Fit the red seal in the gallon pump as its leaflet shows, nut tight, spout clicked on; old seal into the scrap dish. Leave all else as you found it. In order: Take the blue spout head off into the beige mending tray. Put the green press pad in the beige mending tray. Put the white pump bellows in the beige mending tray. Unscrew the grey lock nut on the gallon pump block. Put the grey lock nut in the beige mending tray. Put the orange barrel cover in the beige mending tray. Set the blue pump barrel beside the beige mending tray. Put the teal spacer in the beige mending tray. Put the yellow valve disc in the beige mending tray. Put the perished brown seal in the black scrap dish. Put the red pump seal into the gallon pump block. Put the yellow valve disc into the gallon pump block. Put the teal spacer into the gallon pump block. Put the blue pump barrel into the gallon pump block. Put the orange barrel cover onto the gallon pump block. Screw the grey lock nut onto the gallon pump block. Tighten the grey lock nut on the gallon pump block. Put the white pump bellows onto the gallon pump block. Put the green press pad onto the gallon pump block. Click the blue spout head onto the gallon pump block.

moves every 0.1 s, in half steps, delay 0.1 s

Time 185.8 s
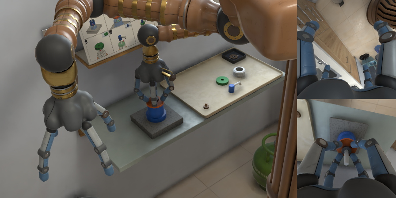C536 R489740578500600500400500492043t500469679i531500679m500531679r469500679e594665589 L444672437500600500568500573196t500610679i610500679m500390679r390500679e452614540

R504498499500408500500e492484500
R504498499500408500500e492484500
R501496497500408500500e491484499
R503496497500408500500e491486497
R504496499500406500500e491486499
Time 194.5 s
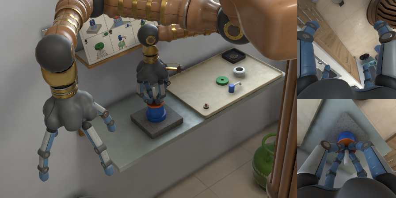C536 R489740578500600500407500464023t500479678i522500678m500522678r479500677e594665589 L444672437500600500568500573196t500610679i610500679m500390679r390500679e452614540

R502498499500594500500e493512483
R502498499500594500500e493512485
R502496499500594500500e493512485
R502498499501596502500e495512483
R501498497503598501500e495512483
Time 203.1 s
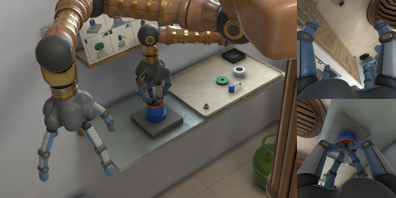C536 R490740578500600499465501593026t500477678i523497678m503523678r478503678e594675581 L444672437500600500568500573196t500610679i610500679m500390679r390500679e452614540

Rt500499500r499500500
Rt500498499i501501499m499502499r498500499
Rt500498499i502501499m499502499r498499499
R501496497t500493500i506502500m498507500r493499500
Ri508502501m498507501r492498501
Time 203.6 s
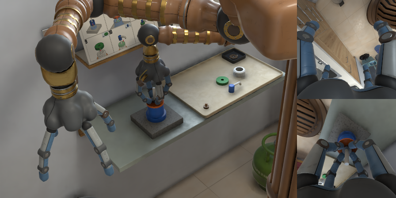C536 R490740578501600499464501593034t500473677i527498677m502527677r475502677e594675581 L444672437500600500568500573196t500610679i610500679m500390679r390500679e452614540

Rt500495501i506502501
R504494499t500498501i503501501m499503501r496498501
R504480499500496500500r498499501
R504460499500492500500t500499501
R504430499500488500500
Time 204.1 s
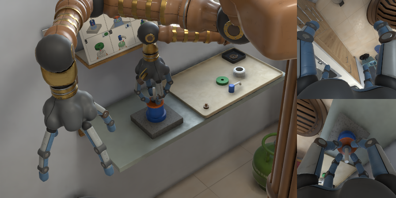C536 R490735578501600499461501592045t500468679i533499679m500532678r468500679e594674582 L444672437500600500568500573196t500610679i610500679m500390679r390500679e452614540

R504410501500484500500
R514408504500482500500e493460523
R529424512500480500500t500499500i501501500m500502500r498500500
R556458531499480498500
R579490545499480498500t500498500i503500500m500503500r498500500e558506557
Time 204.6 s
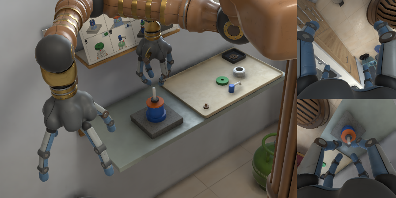C536 R496715582500600500446500584048t500467679i533500679m500534679r466500679e598669591 L444672437500600500568500573196t500610679i610500679m500390679r390500679e452614540

R589514552499480498500i502500500e576494577
R592526553499480498500t500498500i503500500m500502500r498500500e583490577
R591534551499480498500e581506558
R591536549497480497500t500498500i502500500m500502500r497500500e582512548
R591538549497480497500e581516538
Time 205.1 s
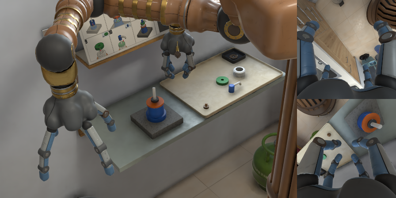C536 R520722596500600500430500572053t500464679i537500679m500536679r464500679e622671610 L444672438500600500568500573196t500610679i610500679m500390679r390500679e452615539

R591538551499482498500t500497500i502500500m500502500r498500500e582522529
R589540550499482498500t500498500e582524522
R588538552499480498500t500498500i502500500m500502500r498500500e579520519
R584536553499480498500e578516515
R584534555499482498500t500498500i502500500m500503500r497500500e577514512
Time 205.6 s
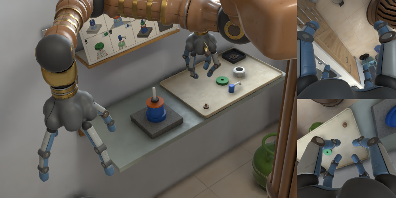C536 R544733611500600500418500557059t500461679i539500679m500539679r461500679e647678617 L444672437500600500568500573196t500610679i610500679m500390679r390500679e452614539

R583532558499482498500i502500500r498500500e574510510
R581532558499480498500t500498500i503500500m500503500r498500500e572506509
R580532561499480498500i502500500e569502508
R577530564500482500500t500498500i502500500m500502500r498500500e566500504
R575530567500482500500e562496504
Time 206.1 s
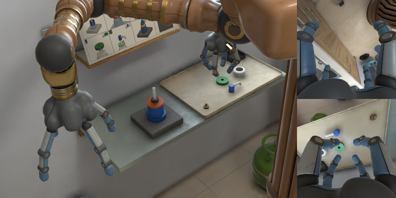C536 R566743629500600500409500541065t500458679i542500679m500542679r458500679e669680619 L444672437500600500568500573196t500610679i610500679m500390679r390500679e452615539

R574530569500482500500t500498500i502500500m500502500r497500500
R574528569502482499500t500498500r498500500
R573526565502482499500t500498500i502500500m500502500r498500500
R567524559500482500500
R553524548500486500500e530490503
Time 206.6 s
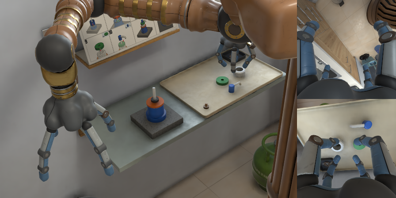C536 R585751648500600499403500524070t500455679i544500679m500545679r455500679e685679619 L444672437500600500568500573196t500610679i610500679m500390679r390500679e452615539

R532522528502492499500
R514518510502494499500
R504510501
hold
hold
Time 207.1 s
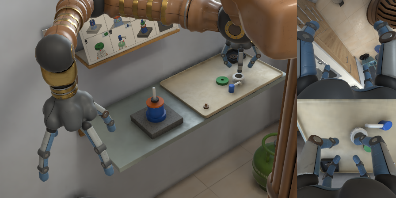C536 R589755652501600500402501519070t500455679i545500679m500545679r455500679e688679619 L444672437500600500568500573196t500610679i610500679m500390679r390500679e451615539

R503494497500504500500
R504490499500510500500
R501484497500518500500
R500482494500526500500
R498488486500532500500
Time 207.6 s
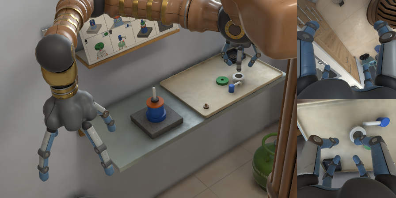C536 R589753652501600500404501529070t500455679i545500679m500545679r455500679e688679619 L444672437500600500568500573196t500610679i610500679m500390679r390500679e452615539

R497498476500534500500
R495506470500532500500
R495508470500532500500e492518488
R494506468500534500500e490518488
R495506470500534500500e490522487
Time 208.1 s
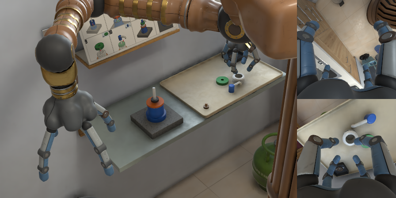C536 R587754644501600500421501561070t500455679i545500679m500545679r455500679e687685614 L444672437500600500568500573196t500610679i610500679m500390679r390500679e452615539

R495506472500530500500
R496506474500528500500
R498504482500520500500
R498502488500512500500
R500500494
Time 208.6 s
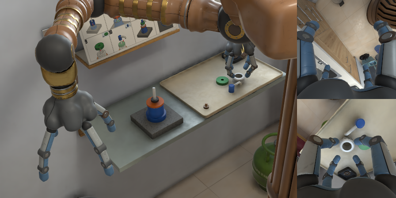C536 R586755639501600499436501577070t500455679i545500679m500545679r455500679e686691611 L444672437500600500568500573196t500610679i610500679m500390679r390500679e452615539

hold
hold
hold
R502508499
R502518499
R501526497
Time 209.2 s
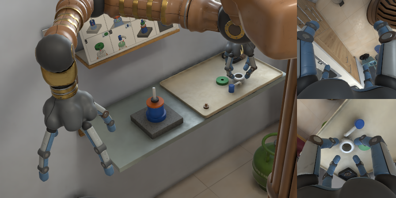C536 R586757639501600499437501577070t500455679i545500679m500545679r455500679e686692610 L444672437500600500568500573196t500610679i610500679m500390679r390500679e452615539

R501530497
R501526497
R502518499t500504500i497500500m500498500r503500500
R504510501t500509500i491500500m500492500r508500500
R504504499t500512500i488500500m500488500r512500500
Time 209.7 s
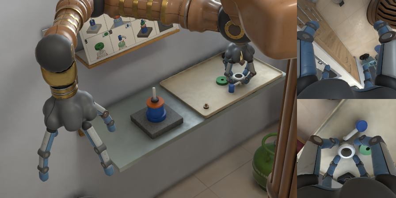C536 R586764639501600499437501577064t500460679i542500679m500543679r458500679e685694608 L444672437500600500568500573196t500610679i610500679m500390679r390500679e452615539

Rt500506500i495500500r505500500
Rt500504500i495500500r506500500
Rt500503499i496500499m500498499r503500499
Rt500506497i492500497m500494497r507500497
Rt500509496i488500495m500489495r511500495
hold
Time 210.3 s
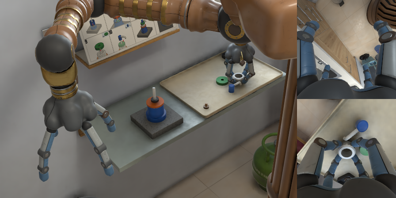C536 R586764639501600499437501577049t500467679i534500679m500535679r466500679e685694608 L444672437500600500568500573196t500610679i610500679m500390679r390500679e452615539

Rm500489495
hold
hold
R502484499e499488511
R502464499500496500500
R502438499500492500500
